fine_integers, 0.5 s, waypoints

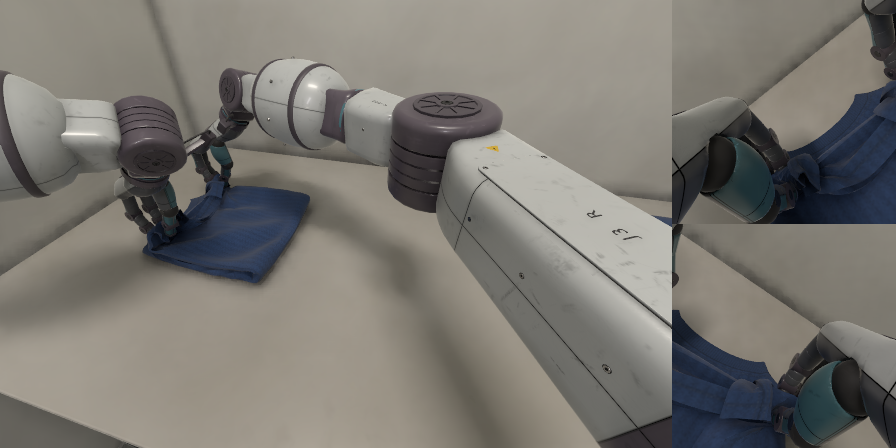R 890 309 870, 0 0 -100, 26 97 0, 1, tips 22 50 151, 30 73 154, 6 70 153. L 692 360 873, -1 0 -100, -39 -92 0, 4, tips 23 -49 151, 30 -73 154, 6 -74 154. Base. Head 0 40. Camera 260 0 1247, 77 0 -64, 0 -100 0
88982,30924,86964,4073,31132,-16,78,2217,5017,15128,2969,7305,15429,591,6965,15287,69221,36008,87332,30793,-6205,-107,389,2310,-4943,15129,3035,-7344,15393,602,-7400,15388,0,0,0,13,6981

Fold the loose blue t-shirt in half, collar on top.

88707,30233,88527,4069,31135,-23,52,2435,6819,14414,2920,5727,14828,617,6558,15099,69070,35217,88562,30790,-6209,-111,0,2393,-6745,14417,2965,-5949,14886,631,-6750,15135,7,2,0,11,6982
